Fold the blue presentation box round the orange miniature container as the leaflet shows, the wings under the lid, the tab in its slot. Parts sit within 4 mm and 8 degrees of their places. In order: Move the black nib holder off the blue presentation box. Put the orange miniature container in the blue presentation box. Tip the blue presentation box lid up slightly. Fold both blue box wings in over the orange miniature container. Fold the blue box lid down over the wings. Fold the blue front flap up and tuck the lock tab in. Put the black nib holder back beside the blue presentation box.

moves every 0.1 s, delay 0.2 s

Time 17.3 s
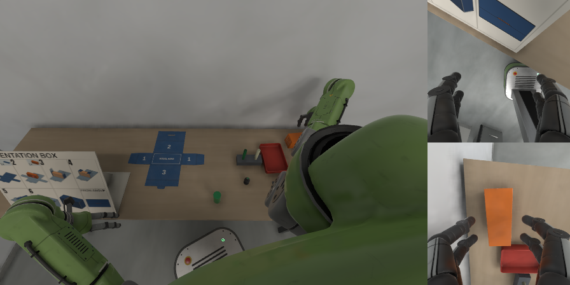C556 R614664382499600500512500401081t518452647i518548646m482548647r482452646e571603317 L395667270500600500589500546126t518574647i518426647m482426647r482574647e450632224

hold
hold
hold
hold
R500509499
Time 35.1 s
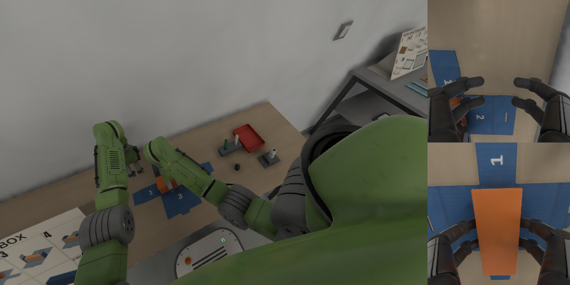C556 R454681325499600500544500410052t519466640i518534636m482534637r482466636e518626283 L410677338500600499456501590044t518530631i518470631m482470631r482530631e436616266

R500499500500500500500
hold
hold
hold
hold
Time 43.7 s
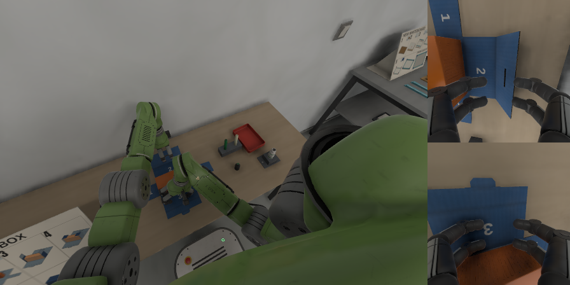C556 R457688307472595486415468459044t519470631i518530631m482530631r482470630e536641271 L442677354507599485456516588041t518530630i518474630m482474630r482531630e445606288

R501506498 L501501497499501499500
R501500498 L498494499500504499500t500501500i500498500m500498500r500498500
R502492498t499498501 L493487500501509499500t500501500
R507483501500500501500 L487484491502518499500r500499500
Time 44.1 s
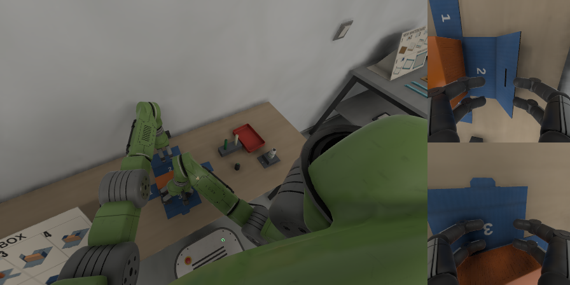C556 R458687307472595485415468459044t519470631i518530631m482530631r482470630e537641271 L442676354507599485458517589042t518529630i518471630m482471630r482531630e445605287

R513479506501500499500t500501499 L484488477504526498500
R523487511502500497500 L482493465505531498500
R531496515503499494500 L481495460505533498500
R536501517504500493500 L482496458505535498500
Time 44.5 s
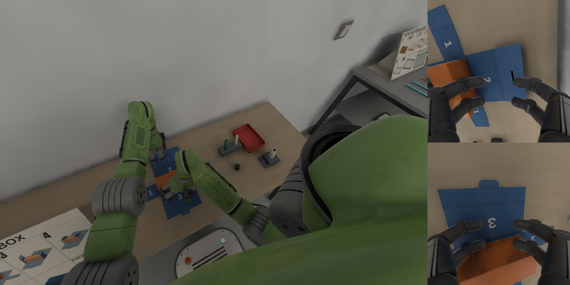C556 R463681309473595486414469459045t518469631i518530631m482530631r482470630e538639269 L435671346505599489490512599044t518530630i518470630m482470630r482530630e443606277

R537502519504500492500 L481497458505535498500
R538502519504500492500 L482498459504535498500
R539502519503500492500 L482498460504535498500e500510460
R538502520503500492500 L481500461504535498500e501517462
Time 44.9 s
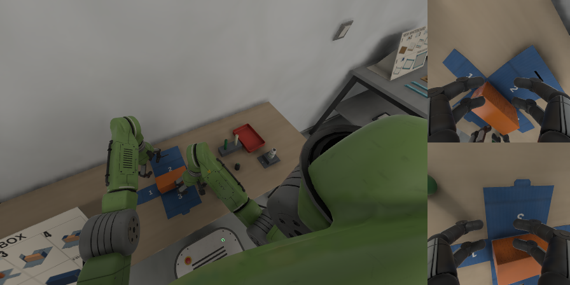C556 R479682318482598491412480457045t518469631i518530631m482530631r482470630e540638267 L428670330504600495539503592044t518530630i518470630m482470630r482530630e443609258

R535504521504500492500 L482503461504533498500e502518464
R526506523503500493500e499498500 L484511466504529498500e503517469
R517508526503500495500e492499512 L487518471503523499500
R507508526e490502517 L490523479502516499500e502505488
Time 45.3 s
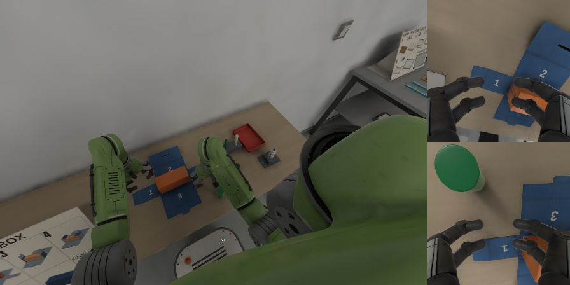C556 R493683327491599495411490456045t518469631i518530631m482530631r482470630e540636267 L421671315505600500576496564044t518530630i518470630m482470630r482530630e444616243

R500508524501500498500 L493525485501510500500
R496507522e494500511 L494525488501507500500e502512491
R495507519 L495525489501506500500
R495506516 L496521491501505500500
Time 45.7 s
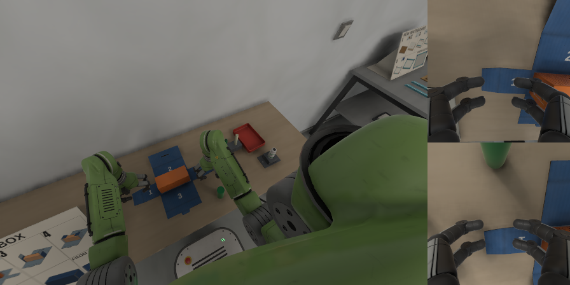C556 R494686337494600497410493456045t518469631i518530631m482530631r482470630e536636274 L417681308506600501587494549044t518530630i518470630m482470630r482530630e445619236

R496504513 L497517492501504500500
R498503507 L499510495
hold
hold
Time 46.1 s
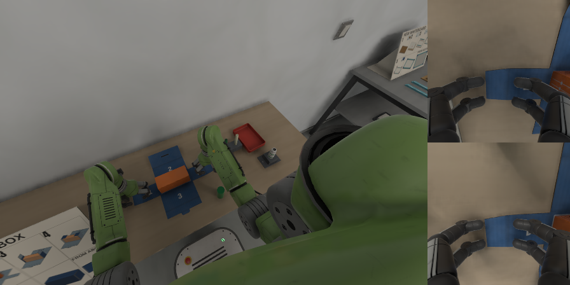C556 R492688343494600497410493456045t518469631i518530631m482530631r482470630e533636279 L416688305507600502589493544044t518530630i518470630m482470630r482530630e446622234

hold
hold
hold
L499500499
hold
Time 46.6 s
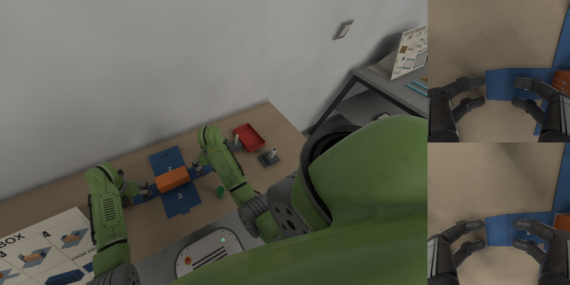C556 R492688343494600497410493456045t518469631i518530631m482530631r482470630e533636279 L416688305507600502589493544044t518530630i518470630m482470630r482530630e446622234

hold
hold
R499501499 L501502500
R498503500500499501500 L501504502
R497504500 L501505502
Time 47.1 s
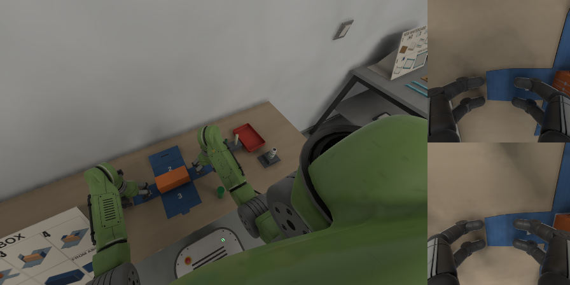C556 R491689343494600497410493456045t518469631i518530631m482530631r482470630e533636279 L416688305507600502589493544044t518530630i518470630m482470630r482530630e446622235

R498503499 L502504501
R496502497501500499500 L505502501500499501500
R495502496501500498500t500501500 L506501501499499502500i500500501m500500501
R495500496501500496500 L505500501498500504500m500500501
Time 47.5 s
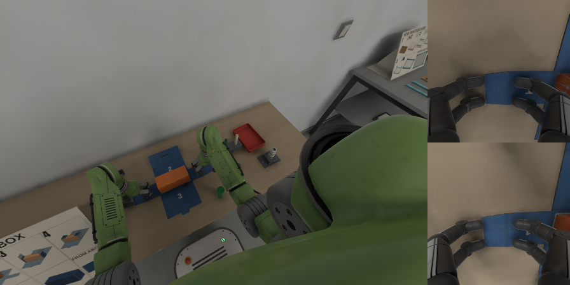C556 R490690343494600498411494455045t518469630i518530631m482530631r482470630e533636279 L416690306506600502589494545044t518530630i518470630m482470630r482530630e446623235

R497498497502500495500r500502501 L504498501498500505500
R497497497503500493500t500505499 L503497500497500506500m500503500
R498495497504500493500r500504500 L503496500496500507500
R497493497t500506498r500504499 L504493501i500505499m500505499
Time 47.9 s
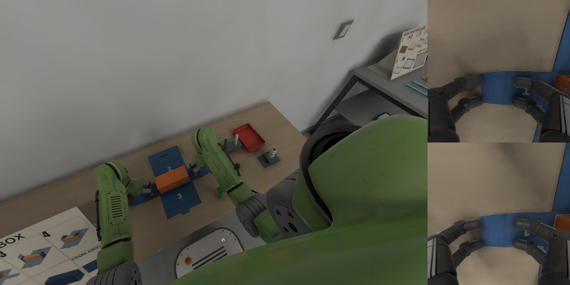C556 R490689343502600501411502455047t518467632i518530631m482530631r482467631e532636279 L417689306498600499589502545048t518530630i518467631m482467632r482530630e447623235

R497490496500500501500t500506498r500505499 L505490501501500499500i500506499
R496488496497500506500t500507498 L506488501504500493500m500507498
R495487496494500510500 L508487501505500489500i500508498m500508498
R493488495493500512500t500508497r500505498 L509488503505500488500
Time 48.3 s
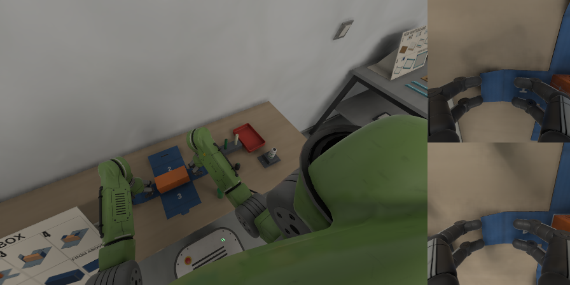C556 R489685342502600502411503455047t518467632i518530631m482530631r482468631e532635279 L418686307498600499589502545048t518530630i518466632m482466632r482530630e447622235

R493491495494500511500r500505499 L508490503505500489500i500509497m500509497
R500496497r500504499 L501495502i500509498m500509498
R508501497499500501500t500504500 L493501500500500498500m500508499
R515506494501500497500t500498501r500502501 L486507502498500502500i500504500
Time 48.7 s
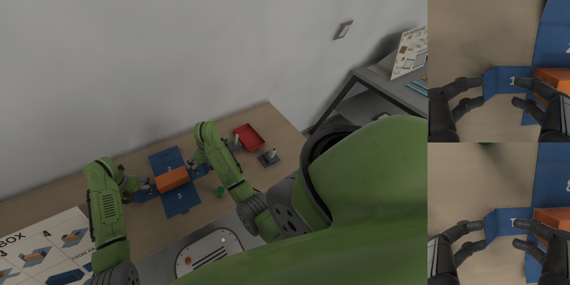C556 R487681342489599495411488455040t518474629i518530631m482530631r482472629e532634280 L419681309511599505589488545042t518530630i518472629m482472629r482530630e446621236

R518510491502500495500t500496502r500499501 L484510505498500505500i500499501m500499501
R516514487t500496501r500497501 L487513507i500496501m500495501
R511515487501500499500t500497501 L491515508i500495501
R507514489 L495513508m500496501
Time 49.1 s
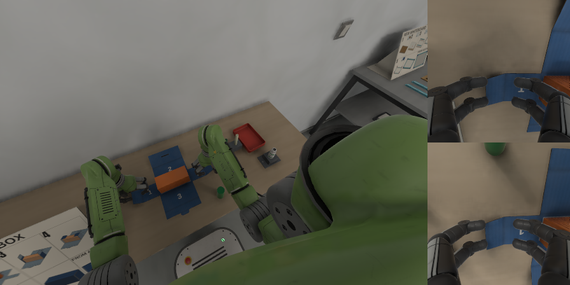C556 R493685338493600496411492455043t518472630i518530631m482530631r482472630e536635274 L413685310507600502589493545040t518530630i518474630m482474630r482530630e444621239

R503510491 L498509507
R499505494 L503504505
R495500495 L507501503
R493499495499500502500 L509499503501500499500
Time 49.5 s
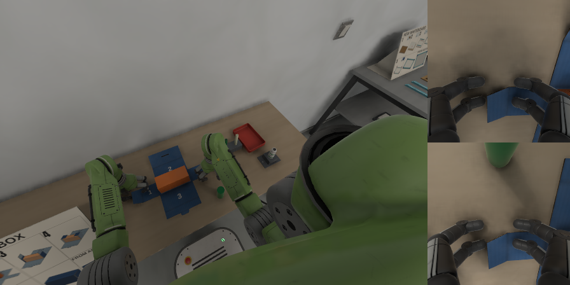C556 R495689334494600497411493455044t518470631i518530631m482530631r482471630e538637271 L412690313507600502589493545044t518530630i518471630m482470630r482530630e442623242

R492498495499500504500 L510498504502500497500
R492495495500500505500 L509495503502500495500
R493493495502500506500 L507492502501500495500
R495489496505500506500 L505487502500500496500
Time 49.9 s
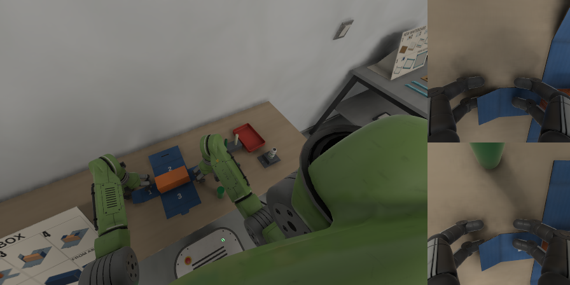C556 R491689332489599496411489455044t518470631i518530631m482530631r482470631e538637270 L416689315510599504589489545044t518530630i518471630m482470631r482530630e443623242

R496485496509500506500 L505483502498500498500
R495482496512500506500 L505480502497500499500
R495482496513500506500 L506480502497500499500
R493483495513500507500 L507481503497500498500
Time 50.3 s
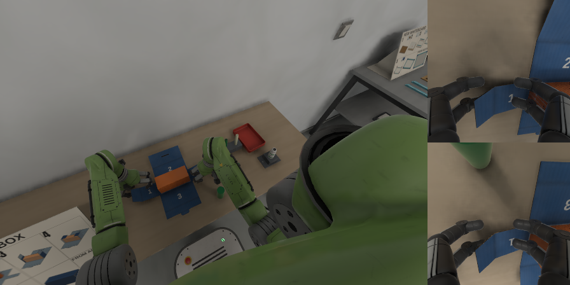C556 R489683331481598508412486454044t518470631i518530631m482530631r482470631e543637264 L418683316514599502588487545044t518530630i518471630m482470631r482530630e442620244

R492485495513500507500 L508483504496500498500
R495491496509500505500 L506489503
L503495501
Lm500501499
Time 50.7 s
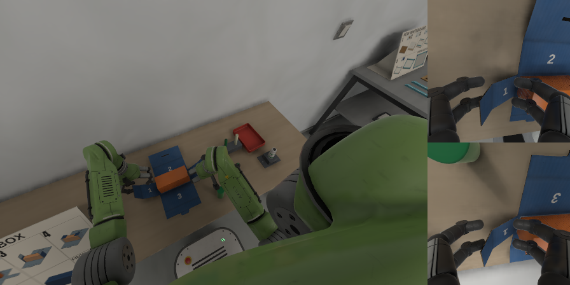C556 R486677330473593523414487452044t518470631i518530631m482530631r482470631e549637257 L421676318516599498588487546044t518530630i518471630m482470631r482530630e441617248

hold
R499497499501500500500t500498500i500502500m500502500r500498500 L501498499
R492488494506500503500t500495505i500508508m500508508r500491508 L505490502498501498500
R484478489511501507500t500490512i500513515m500513515r500483517 L510482505496502498500
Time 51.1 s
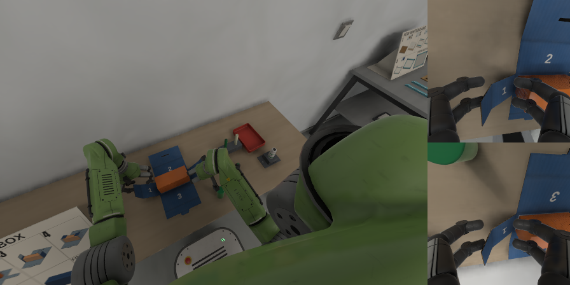C556 R486677330472593524414487451045t518469631i518530631m482531631r482470631e549637256 L421676317516599498588486546044t518530630i518471630m482470630r482530630e441617248

R477474482513500509500t500483514i500516514m500516514r500478516 L516479508497501498500
R474475479513499509500t500481510i500515508m500515508r500479509 L522482509
R472482479512498508500i500511503m500511503r500485503 L525486510
R470488482510498507500 L526489511
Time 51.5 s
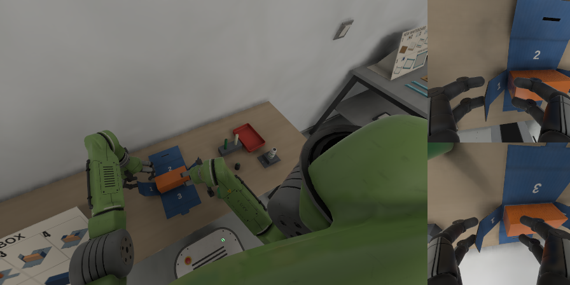C556 R477667325463584539415486449081t518451646i518549646m482549646r482444648e558637254 L427668321519598494588486545044t518530630i518471630m482470630r482530630e441612252

R472495485509499506500i500503500r500502499 L525494511499500501500
R474499487509500505500r500506499 L523498510
R477504488508500504500r500507499 L521502509499501502500
R481507490507501503500r500506499 L518506507499501502500m500500501
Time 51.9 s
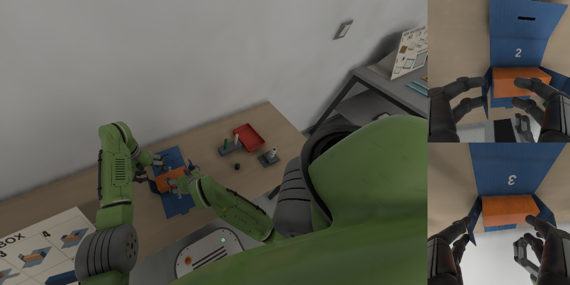C556 R465664318456574550417486447094t518445647i518555647m482555647r482440648e562638260 L437666326517598493588488545044t518530630i518471630m482470630r482530630e444612255

R487510493507502501500r500504499 L514508504499500503500
R491511495508503500500r500503499 L509509502499500504500m500499501
R492512498508504499500r500502499 L507511501499501504500
R492513500507506497500m500510499r500501499 L505512501498501503500m500505500
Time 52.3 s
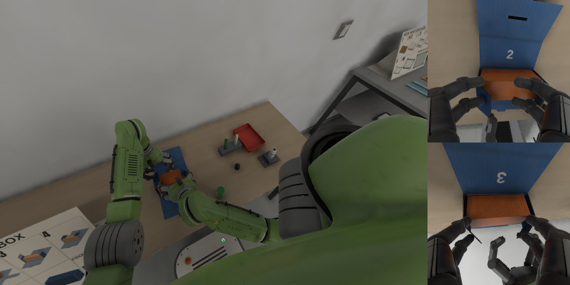C556 R459667316456567559415491448094t518445647i518555647m482546647r482445647e561640265 L443668328512599491589493544044t518530630i518471630m482466631r482530630e446612258

R495513502505507495500 L501509500499500502500m500504500
R498512502503507495500m500502500 L500505500
R500509501 Lm500502500
R501505499499502499500m500499500
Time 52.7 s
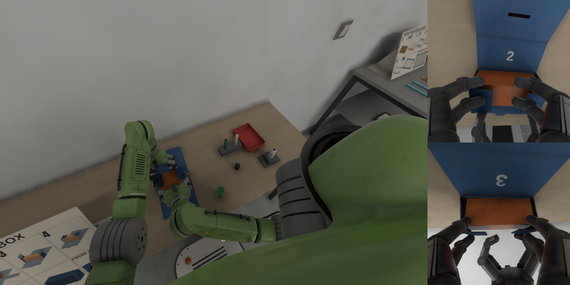C556 R457672316465563569411499455094t518445647i518555647m482556647r482446646e555642268 L444672328509599488590497544044t518530630i518471630m482471631r482530630e447614259

R503504499r500500501 Lm500499500
hold
Rm500499500
Rr500499501
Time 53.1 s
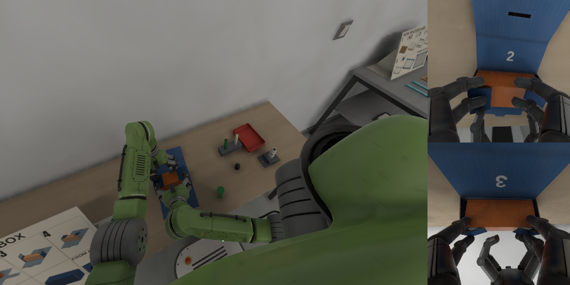C556 R456672317466563570410500456094t518445647i518555647m482555647r482446646e554642268 L444672329509599489590497544044t518530630i518471630m482471631r482530630e447614259

Rt500497500i500503500m500503500r500495501 L499499499501500499500
R504504500t500496500i500504500m500504500r500493501 L498496498503500497500
R505504501m500505500r500493501 L496492497505501495500
R505504501498501500500r500494501 L492489497507501492500
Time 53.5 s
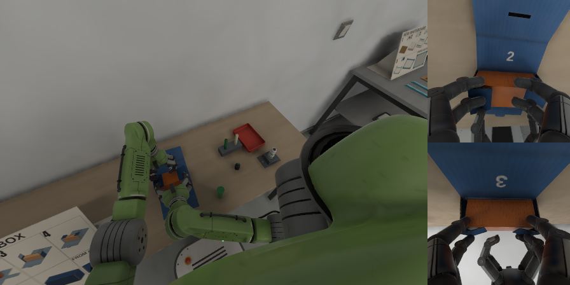C556 R457672317467563570410501456099t518443647i518557647m482557647r482444647e554642268 L444672329511599491590494544044t518530630i518471630m482470631r482530630e447614258

R503504500498502500500m500502500 L489489496509502490500
R501504498498503500500 L486490494511502488500
R501504497498503500500r500504500 L485492492512502487500
R501503497499503500500r500505500 L486497493511501487500
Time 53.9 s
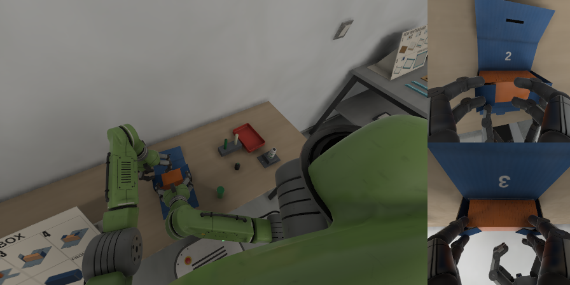C556 R457672317468564570409501458102t518441647i518559647m482560647r482435647e553642268 L440668327524597503589477540044t518530630i518471630m482470631r482530630e444616251

R501503498499503500500r500506500 L488504494509501490500e495504487
R501503498498503500500m500499500r500505500 L494512497505501494500
R501503499 L500516500
L504513501
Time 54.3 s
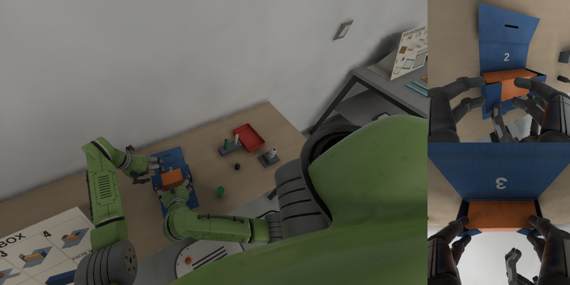C556 R457673316471564571408500462102t518441647i518559647m482561647r482441647e552642269 L436669326538591515585459534044t518530630i518471630m482470631r482530630e442619246

Rm500499500 L505505501
R503503500 L505501501
Rm500498500 L505500501
R504502500 L505500501
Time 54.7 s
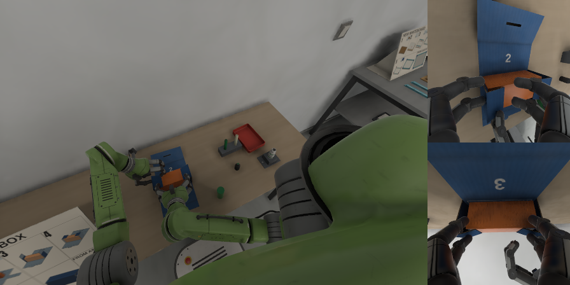C556 R457673316471564571407500462102t518441647i518559647m482560646r482442646e551642269 L437673326538591515585459534044t518530630i518471630m482470631r482530630e442620246

R504502501
L502500500
R503502500
Rm500501501r500500501
